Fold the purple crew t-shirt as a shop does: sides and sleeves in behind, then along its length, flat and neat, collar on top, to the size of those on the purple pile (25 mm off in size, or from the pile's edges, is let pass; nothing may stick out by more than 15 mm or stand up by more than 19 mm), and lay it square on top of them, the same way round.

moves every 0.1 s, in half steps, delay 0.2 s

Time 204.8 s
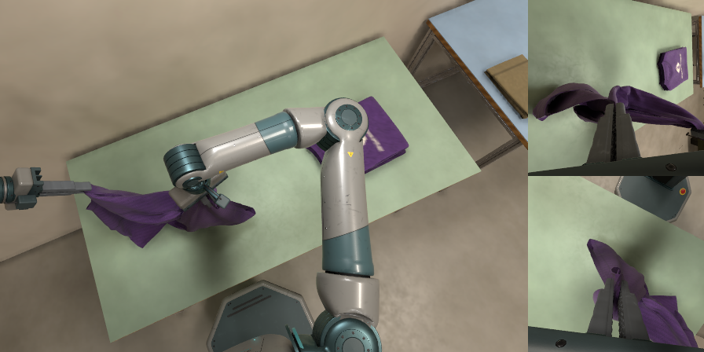C571 R454709305499600500425499434008e533656331 L368706314559576526570436531002e321647212

hold
R503498497500498500500
hold
L503496497
L503496497
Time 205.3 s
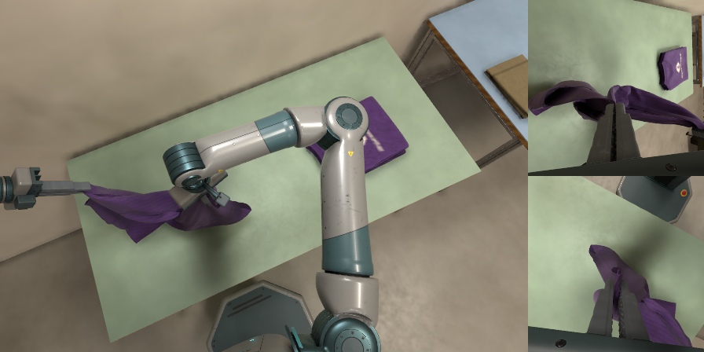C571 R454709305500600500425500433008e534655331 L368707314559576526570436531002e321647212

hold
hold
hold
hold
hold
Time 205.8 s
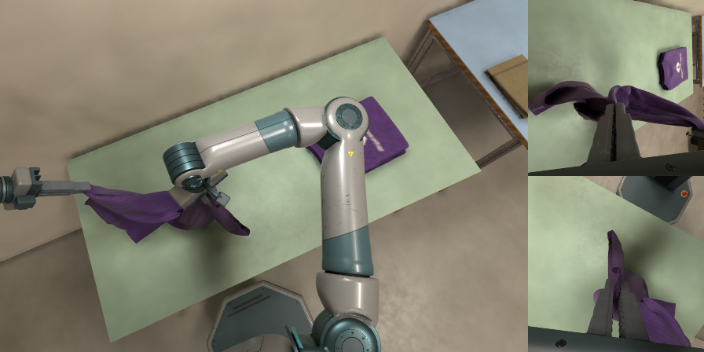C571 R454709305500600500426500433008e534655331 L368706314559576526570436531002e321647212

L503498497
hold
hold
hold
hold
